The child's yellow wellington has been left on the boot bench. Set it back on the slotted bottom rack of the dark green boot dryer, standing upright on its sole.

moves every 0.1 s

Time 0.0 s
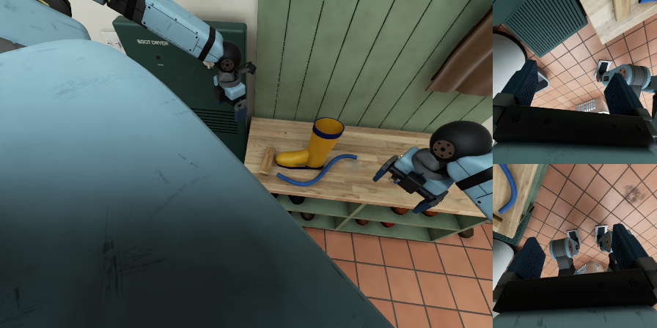C556 R588620310500600500561500420094e620582215 L485627390500600500561500420094e405522380 E552556

hold
E491493
E470477
E449461
E443456
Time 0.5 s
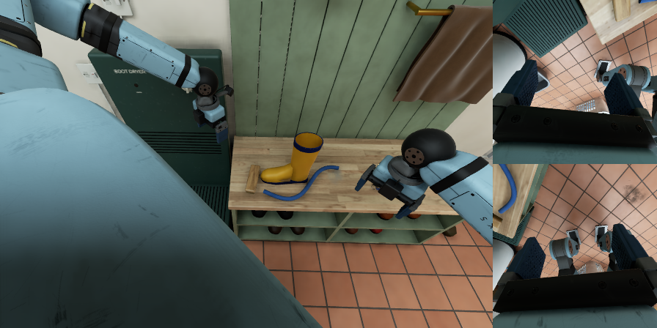C550 R577622320500600500571500429094e622584231 L463629385500600500571500429094e385524365 E544550

E458467
hold
hold
hold
hold
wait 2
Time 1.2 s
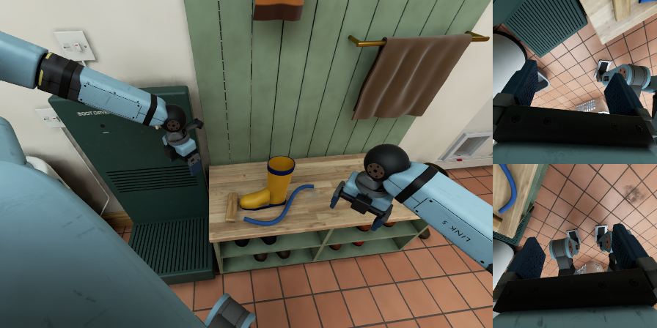C545 R566623327500600500578500438094e621586244 L447631380500600500578500438094e371525351 E538545

L492501493500498500462
L484502486500497500500
L486504482500497499500e476521478
L489505483500497500500e495489494
L489502484500496501500
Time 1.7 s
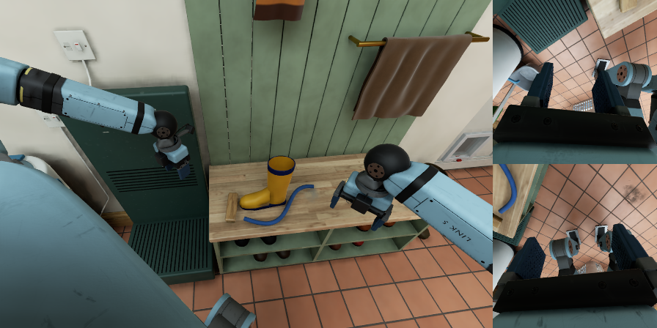C545 R567623327500600500578500438094e621586244 L441632373501600500581500442056e363530344 E538545

L489502483500496500500
L497503484500496500500
L508503485499495500500
L515502491499495500500
L516500498500495500500e482554486
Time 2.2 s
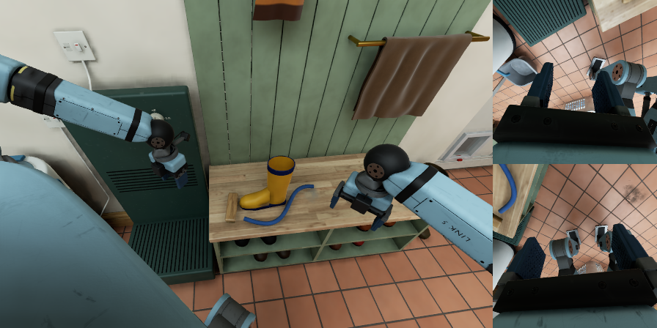C545 R566623327500600500578500438094e621586244 L442633365501600500586499449056e362530343 E538545

L517500501500495500500e482571480
L520501501500496499500e492568484
L528501503500494499500e505574488
L538500507500491500500e519582494
L545499510500488500500
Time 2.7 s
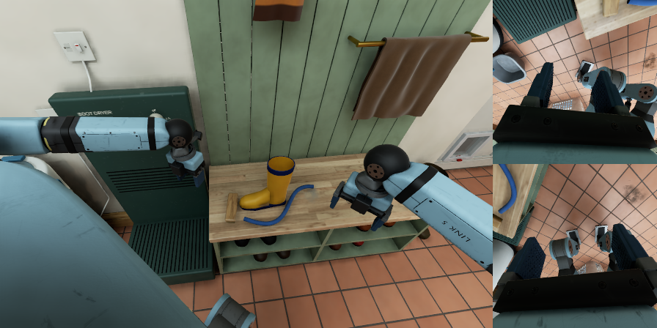C545 R566623327500600500578500438094e621586244 L456633367501600499592498460056e361571336 E538545

L549498513500487499500
L550497513500487499500
L550497514500486499500
L550498516500486499500
L550498516501487499500
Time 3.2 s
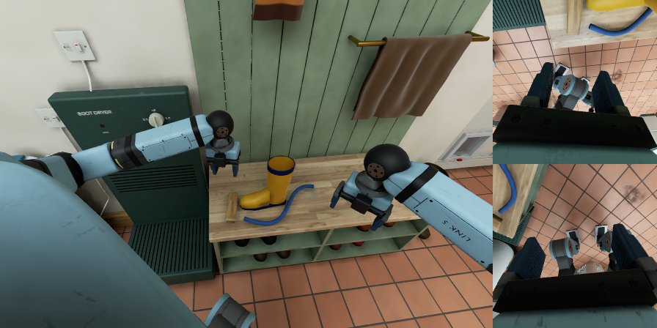C545 R566623327500600500578500438094e621586244 L483632374503600499599497485056e389600342 E538545

L549497516501488499500
L549497517500488499500
L548497517500489499500
L545497516500491499500
L539498514500492499500
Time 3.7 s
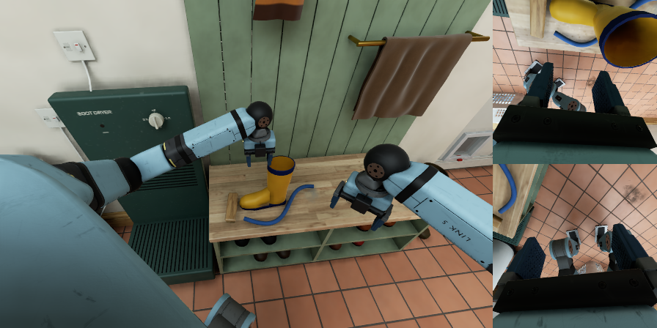C545 R566623327500600500578500438094e621586244 L510630383504600500600496507056e418608348 E538545

L530499511501494500500
L519499507501497500500
L507500503
L501500501
hold
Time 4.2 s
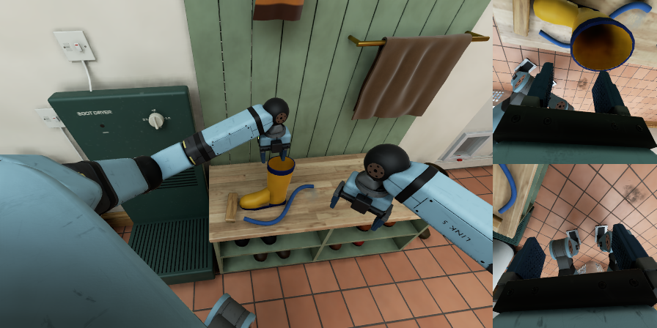C545 R566623327500600500578500438094e621586244 L520630386504600501599496512056e428609349 E538545

hold
hold
hold
L499501500
hold
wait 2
